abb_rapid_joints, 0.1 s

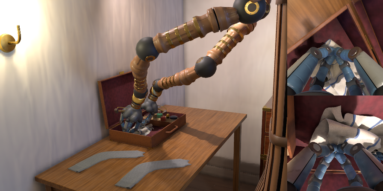R joints -57 53 106 82 153 60 73, 763 -109 822, 43 18 -89, 41 83 37, 1, tips 0 -6 177, 9 6 178, -2 14 171, -16 1 175. L joints 15 73 -127 72 -129 43 91, 787 43 823, 41 -3 -91, 91 6 41, 0, tips 0 8 179, 9 -1 179, 1 -11 179, -12 1 179. Torso joints 523. Base. Camera -35 1590 1484, 40 -88 -25, -92 -40 -5
T_ROB_R: MoveAbsJ [-57.5,53.1,105.7,81.5,153.5,59.6,73.4], vmax, fine, tool0;
T_ROB_R: g_MoveTo 1.0;
T_ROB_R: Set_thumb [0.0,-6.4,177.2];
T_ROB_R: Set_index [9.0,6.3,177.9];
T_ROB_R: Set_middle [-1.6,14.2,171.5];
T_ROB_R: Set_ring [-15.6,1.4,175.2];
T_ROB_L: MoveAbsJ [15.2,73.4,-126.8,72.1,-129.1,42.9,90.6], vmax, fine, tool0;
T_ROB_L: g_MoveTo 0.0;
T_ROB_L: Set_thumb [0.0,7.9,178.7];
T_ROB_L: Set_index [9.3,-1.1,179.1];
T_ROB_L: Set_middle [1.0,-11.3,179.0];
T_ROB_L: Set_ring [-11.6,0.6,178.7];
Set_torso [523.3];
Set_base [0.0,0.0,0.0];

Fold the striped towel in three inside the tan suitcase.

T_ROB_R: MoveAbsJ [-56.3,53.6,106.0,81.2,153.7,60.0,74.0], vmax, fine, tool0;
T_ROB_R: g_MoveTo 22.0;
T_ROB_R: Set_thumb [0.0,-23.5,178.2];
T_ROB_R: Set_index [27.0,2.3,178.9];
T_ROB_R: Set_middle [0.3,28.2,177.5];
T_ROB_R: Set_ring [-26.6,0.4,177.2];
T_ROB_L: MoveAbsJ [14.8,72.8,-125.6,71.1,-129.2,44.2,93.1], vmax, fine, tool0;
T_ROB_L: g_MoveTo 4.1;
T_ROB_L: Set_thumb [0.0,16.9,176.7];
T_ROB_L: Set_index [17.3,-0.1,177.1];
T_ROB_L: Set_middle [0.0,-17.3,177.0];
T_ROB_L: Set_ring [-17.6,-0.4,176.7];
Set_base [-0.1,-0.1,0.0];
